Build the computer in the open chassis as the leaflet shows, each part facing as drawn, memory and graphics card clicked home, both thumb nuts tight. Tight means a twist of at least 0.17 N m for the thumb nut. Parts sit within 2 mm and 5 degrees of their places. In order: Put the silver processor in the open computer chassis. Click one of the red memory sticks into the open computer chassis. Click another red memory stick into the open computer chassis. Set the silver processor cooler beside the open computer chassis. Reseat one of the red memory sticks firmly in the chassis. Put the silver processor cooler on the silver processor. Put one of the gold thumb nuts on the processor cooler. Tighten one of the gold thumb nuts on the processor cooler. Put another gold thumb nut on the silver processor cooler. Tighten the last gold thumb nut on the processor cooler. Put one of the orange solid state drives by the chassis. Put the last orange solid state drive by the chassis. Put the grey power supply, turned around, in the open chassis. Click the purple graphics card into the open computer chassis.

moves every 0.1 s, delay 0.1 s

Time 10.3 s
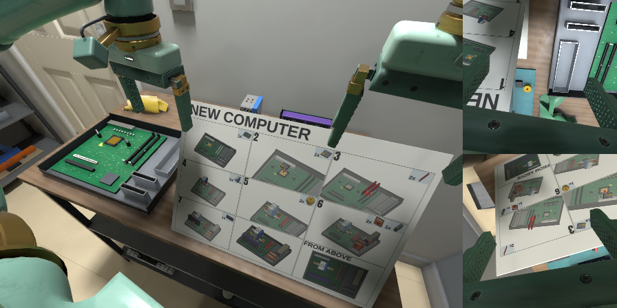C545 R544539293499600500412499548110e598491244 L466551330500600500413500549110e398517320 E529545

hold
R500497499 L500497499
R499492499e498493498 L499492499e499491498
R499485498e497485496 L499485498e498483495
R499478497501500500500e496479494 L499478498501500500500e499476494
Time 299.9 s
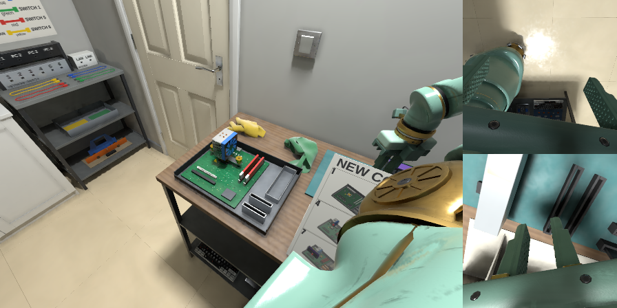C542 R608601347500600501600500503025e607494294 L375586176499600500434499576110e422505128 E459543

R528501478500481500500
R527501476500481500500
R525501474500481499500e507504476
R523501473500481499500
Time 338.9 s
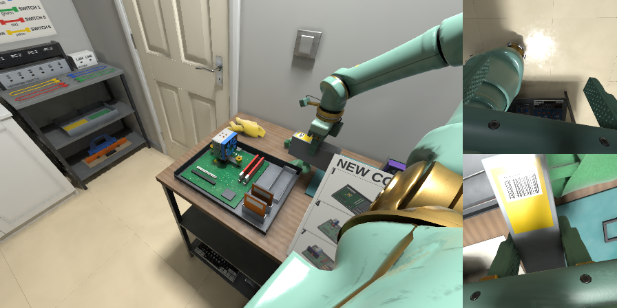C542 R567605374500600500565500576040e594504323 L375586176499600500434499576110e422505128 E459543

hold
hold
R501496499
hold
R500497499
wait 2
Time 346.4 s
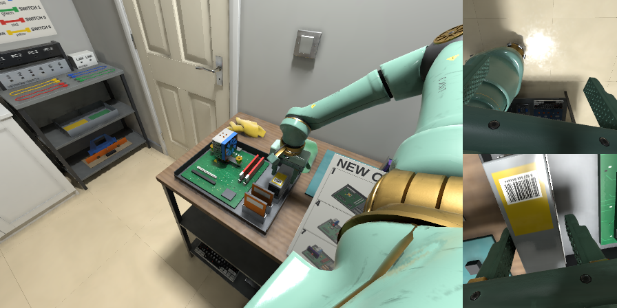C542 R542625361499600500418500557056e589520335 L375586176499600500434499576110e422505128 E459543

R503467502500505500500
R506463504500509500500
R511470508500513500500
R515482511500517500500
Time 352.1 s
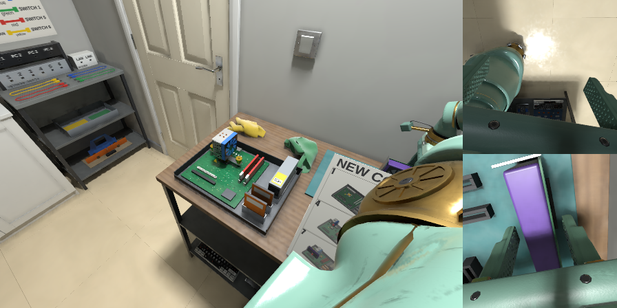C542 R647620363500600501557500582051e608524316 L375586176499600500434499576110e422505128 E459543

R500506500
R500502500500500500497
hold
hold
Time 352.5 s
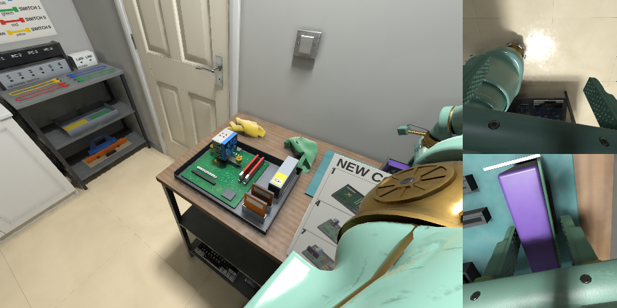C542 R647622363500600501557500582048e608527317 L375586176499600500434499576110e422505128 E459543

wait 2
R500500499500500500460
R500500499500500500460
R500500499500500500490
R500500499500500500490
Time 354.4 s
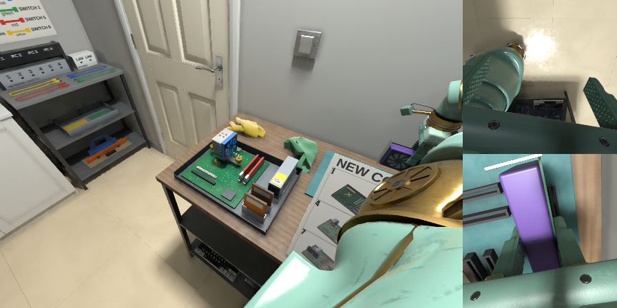C542 R639604365500600501557499582033e607512312 L375586176499600500434499576110e422505128 E459543

R471481507
R471481506e494483496
R470482506
R471482506
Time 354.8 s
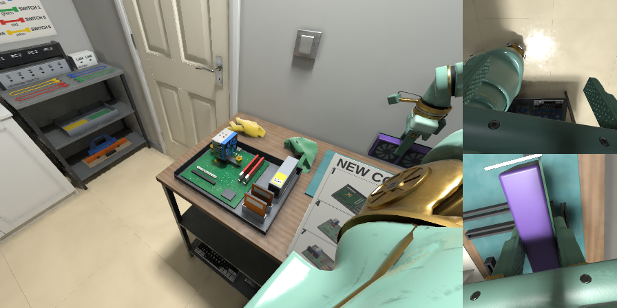C542 R627597368500600501557499582033e604503310 L375586176499600500434499576110e422505128 E459543

R472483506
R477486505
R483490503
R491493502
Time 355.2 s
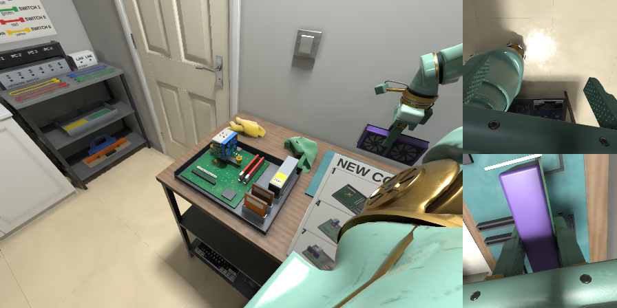C542 R617591370500600501557499582033e601497310 L375586176499600500434499576110e422505128 E459543

hold
hold
hold
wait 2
B503501500
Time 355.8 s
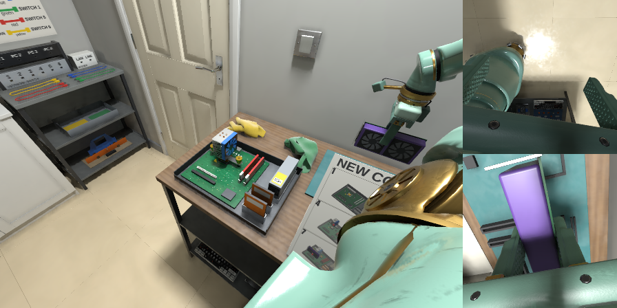C542 R615590370500600501557499582033e600496310 L375586176499600500434499576110e422505128 E459543

B510502500
B517504500
B523505500
B528506500
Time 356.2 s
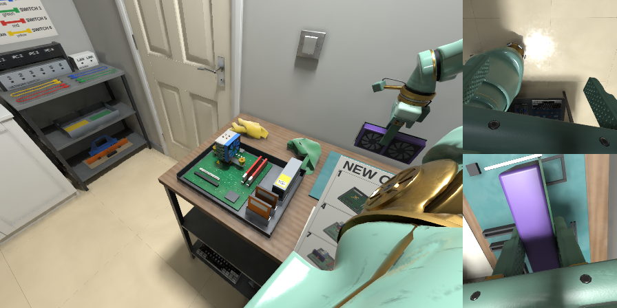C542 R615590370499600501557500582033e601496309 L375586176499600500434499576110e423505127 E459543

B531507500
B534508500
B535508500
B535507500
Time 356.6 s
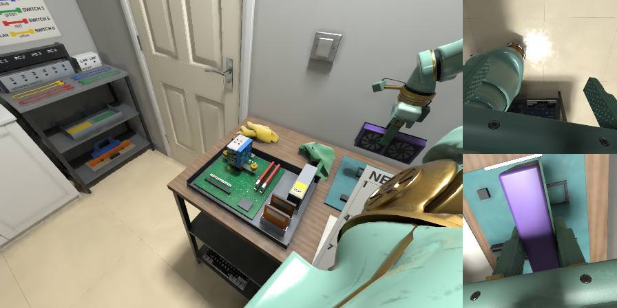C542 R615590371500600501557500582033e602496309 L375586176499600500434499576110e423505127 E459543

B532507500
B529506500
B523505500
B517504500
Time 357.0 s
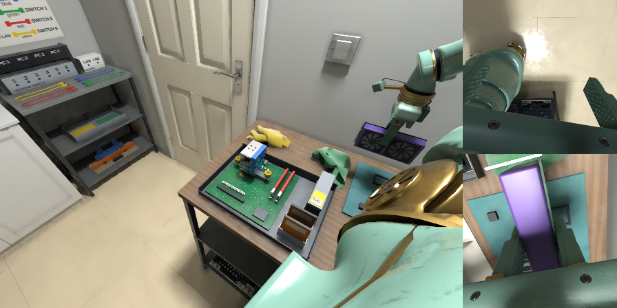C542 R615590370500600501557500582033e601496310 L375586176499600500434500576110e422505127 E459543

B510503500
hold
hold
hold
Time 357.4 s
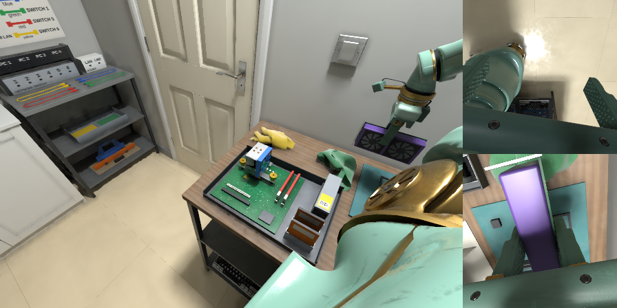C542 R615590370500600501557499582033e601496310 L375586176499600500434499576110e422505128 E459543

hold
hold
R492498499
R483498499
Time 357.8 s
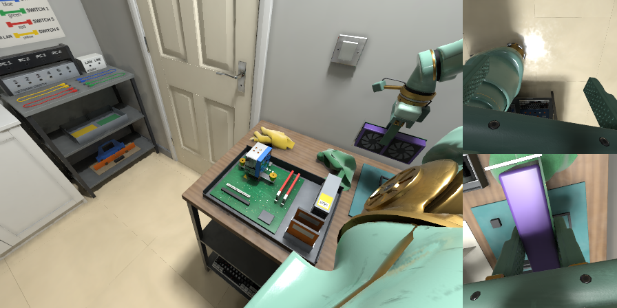C542 R615590370500600501557499582033e601496310 L375586176499600500434499576110e422505128 E459543

R472498499
R464498499
R460499498
R460500497
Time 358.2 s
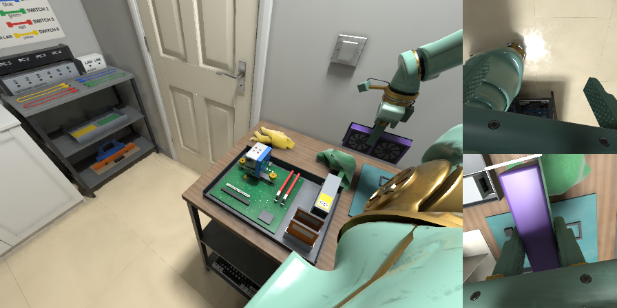C542 R603590370500600501557499582033e598493310 L375586176499600500434499576110e422505128 E459543

R461500498
R461500498
R461498498
R462496498
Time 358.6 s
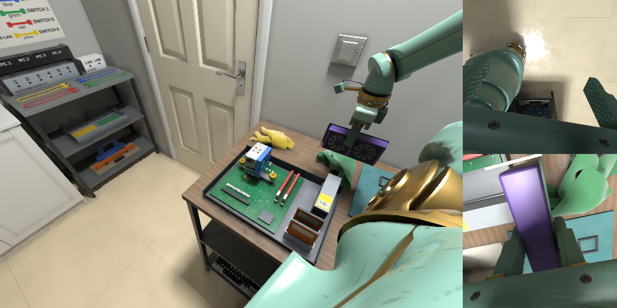C542 R586590369500600501557499582033e593489312 L375586176499600500434499576110e422505128 E459543

R461497497
R461499496
R461500494
R463500491
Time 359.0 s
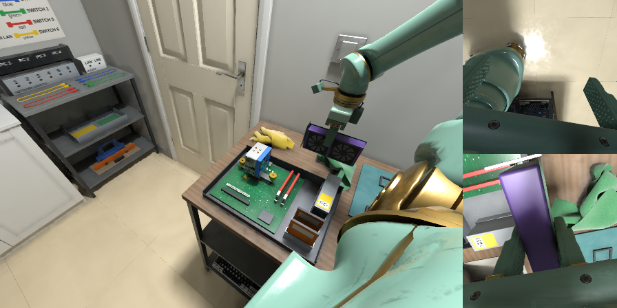C542 R570590368500600501557499582033e587486315 L375586176499600500434499576110e422505128 E459543

R466500484
R469500477e495494498
R471500472e504498495
R471499471e507501495
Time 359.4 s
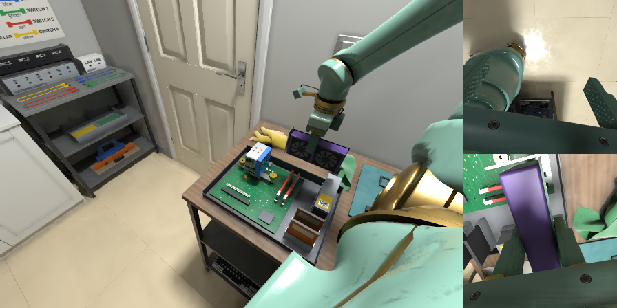C542 R556591361500600501557499582033e582483317 L375586176499600500434499576110e422505128 E459543

R472500470e507503497
R473501470e507505499
R474501470e503504501
R474500469e501505503
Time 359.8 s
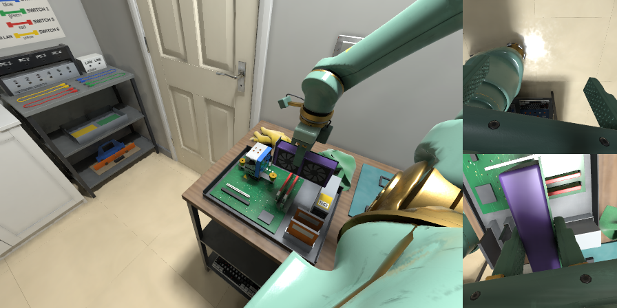C542 R544591349500600501557499582033e584484315 L375586176499600500434499576110e422505128 E459543

R474500471e497503506
R473502473
R470505481
R466508491
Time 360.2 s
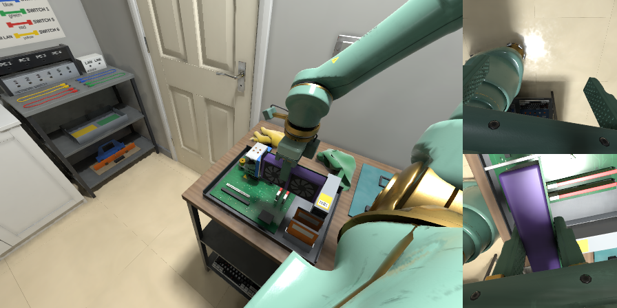C542 R533592337500600501557499582033e582485318 L375586176499600500434499576110e422505128 E459543

R465511504
R466512513
R468512517
R469512518e477520523
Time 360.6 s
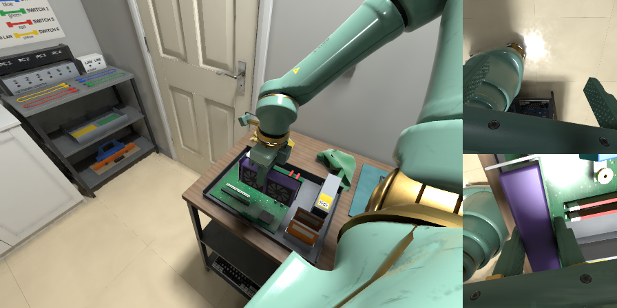C542 R519597339500600501557499582033e571489329 L375586176499600500434499576110e422505128 E459543

R468513519e476521522
R468513519e476520519
R473511515e481519515
R481507510e488514510
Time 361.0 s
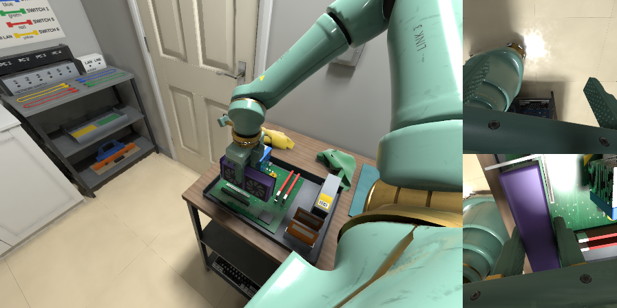C542 R506603347500600501557499582033e560497338 L375586176499600500434499576110e422505128 E459543

R490503506
hold
hold
hold
hold
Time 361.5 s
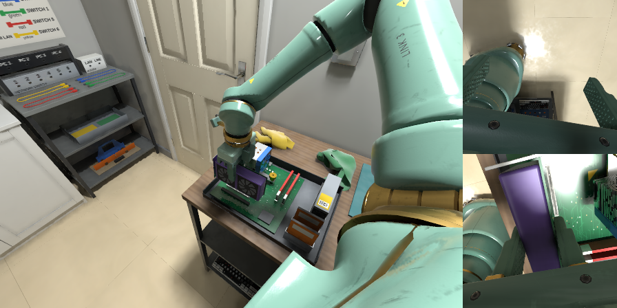C542 R502605349500600501557500582033e556501341 L375586176499600500434499576110e422505128 E459543

hold
R501499501
hold
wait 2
R500503501
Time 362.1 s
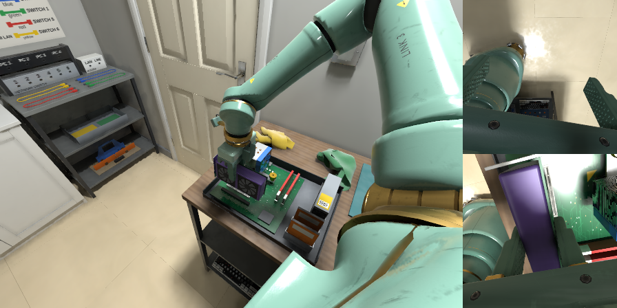C542 R502605349500600501557500582033e556501341 L375586176499600500434499576110e422505128 E459543

R500508503
R499513505
R499516505
R499517504
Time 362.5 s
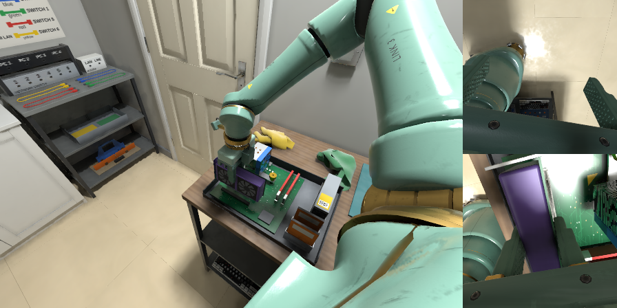C542 R502609351500600501557500582033e555503342 L375586176499600500434499576110e422505128 E459543

R499515502
R499512501
R499508500
R500505499
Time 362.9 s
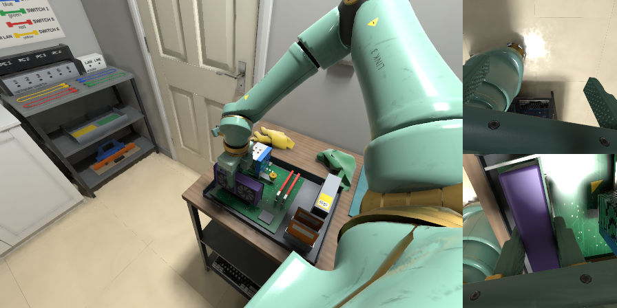C542 R501616352500600501557500582033e552507344 L375586176499600500434499576110e422505128 E459543

R501502499
hold
hold
R500499500
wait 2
R501500500
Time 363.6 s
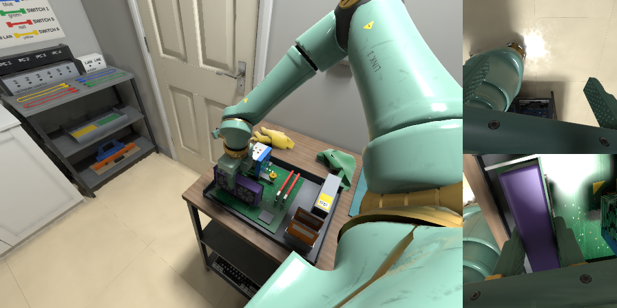C542 R501617352500600501557499582033e551508345 L375586176499600500434499576110e422505128 E459543

R501502500
R501502500
R500502500
R500502499
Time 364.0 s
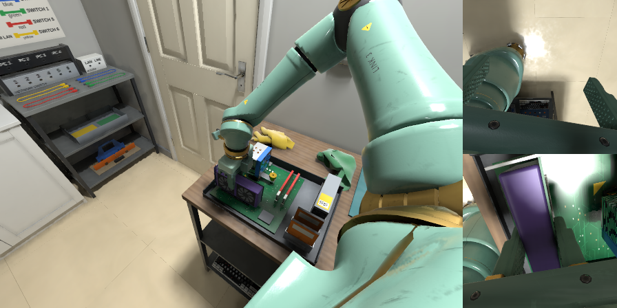C542 R502618352500600501557500582033e551508345 L375586176499600500434499576110e422505128 E459543

R500501499
R500500499
hold
hold
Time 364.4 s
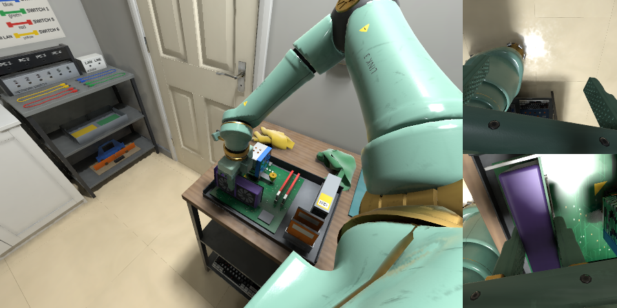C542 R501619352500600501557499582033e550509345 L375586176499600500434499576110e422505128 E459543

hold
R500501499
R500502499
R501503499
hold
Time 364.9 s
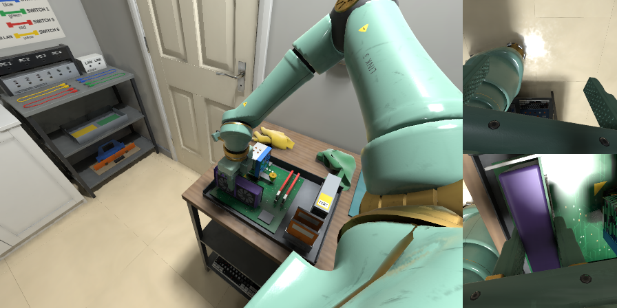C542 R502619352500600502557499582033e550509345 L375586176499600500434499576110e422505128 E459543

hold
R500500499
hold
hold
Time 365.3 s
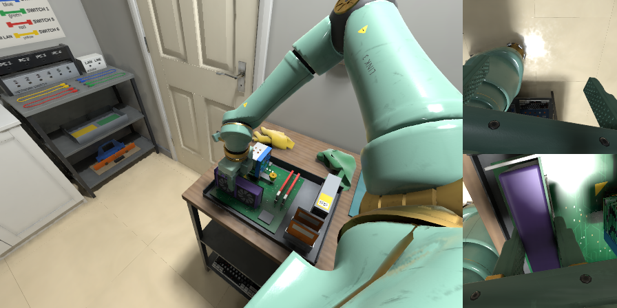C542 R502620352500600501557499582033e550509345 L375586176499600500434499576110e422505128 E459543

R500501499
R500502499
hold
R500503499
R500504499
R499505499
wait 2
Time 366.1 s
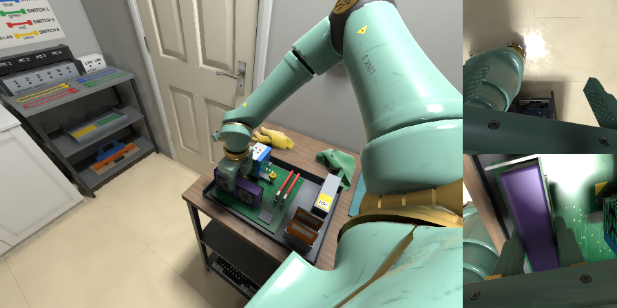C542 R501620352500600501557499582033e549510346 L375586176499600500434499576110e422505128 E459543

hold
R500506499
R500507499
R500508499
hold
R500509499
R500510500
hold
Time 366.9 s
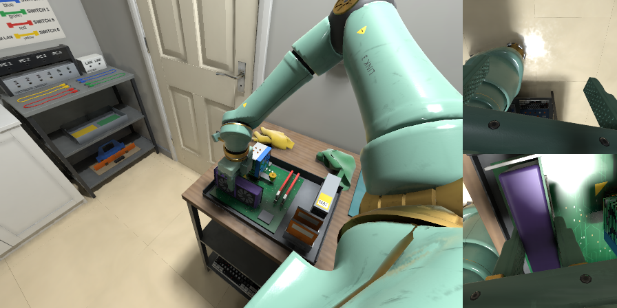C542 R501620352500600501557499582033e549510346 L375586176499600500434499576110e421505128 E459543

hold
R500506499
R500504499
R500501499
R500498499
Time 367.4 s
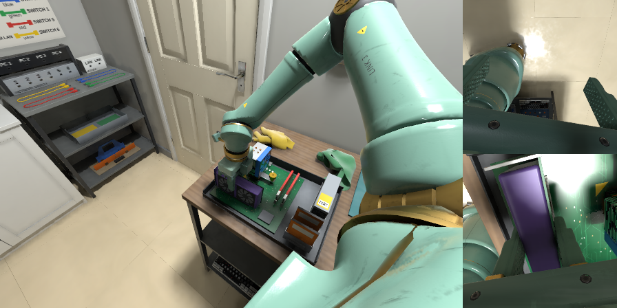C542 R502620352499600501557499582033e550510346 L375586176499600500434499576110e422505128 E459543

hold
hold
hold
R499497499500500500508
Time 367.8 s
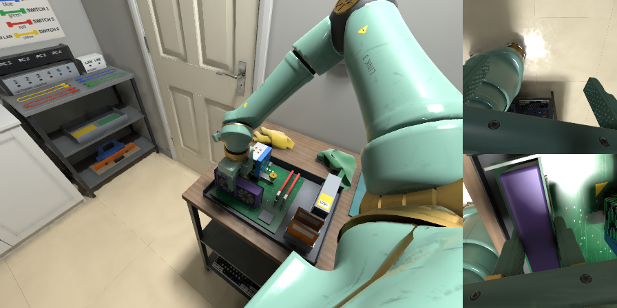C542 R502620352499600501557499582033e550509345 L375586176499600500434499576110e422505128 E459543

R499496499
R500495499
R500496499
R500496499
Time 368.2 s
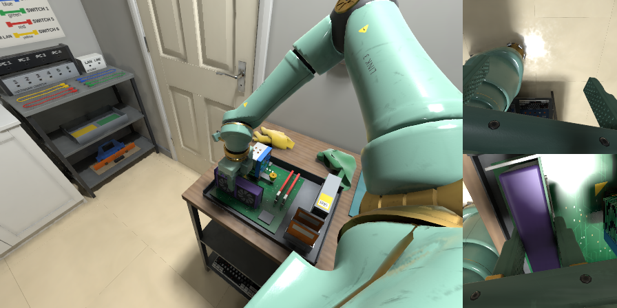C542 R502619351499600501557499582033e550509345 L375586176499600500434499576110e422505127 E459543

R500495499
R500495498
R500495498
hold
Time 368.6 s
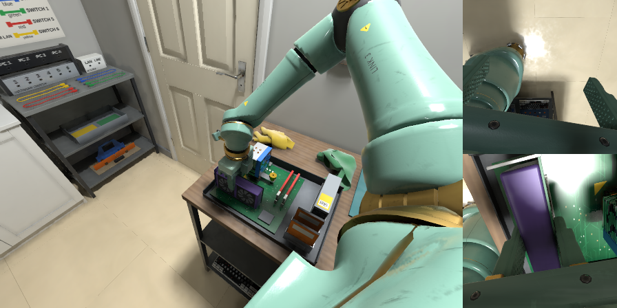C542 R502618351499600501557499582033e550509345 L375586176499600500434499576110e422505128 E459543

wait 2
R500498499
R500498500
R500497500
R500497500
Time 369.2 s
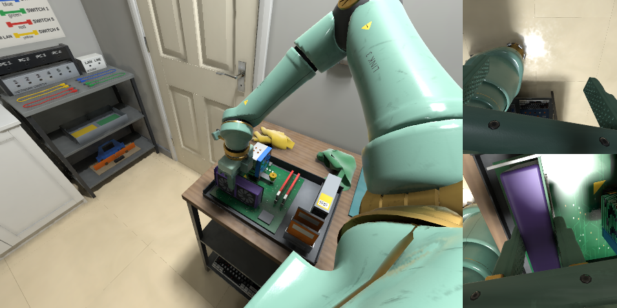C542 R502618351500600501557499582033e550508345 L375586176499600500434499576110e422505128 E459543

R500497500
R500497499
hold
hold
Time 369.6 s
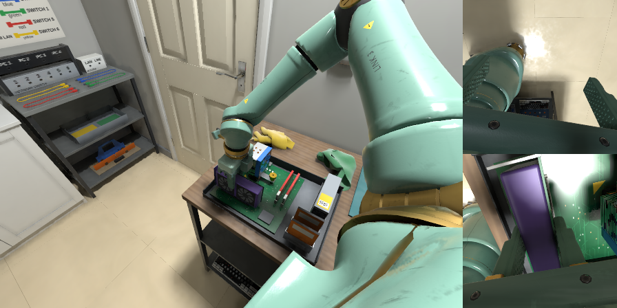C542 R502617351499600501557499582033e551508345 L375586176499600500434499576110e422505128 E459543

hold
R501497501500500500490
R501495501499499499500
R501495500
R500495500500500500500
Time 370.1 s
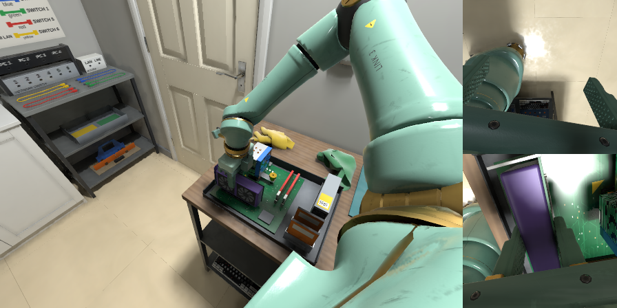C542 R502616352500600501557500582033e551507344 L375586176499600500434499576110e422505128 E459543

R500496499
R500496499
hold
hold
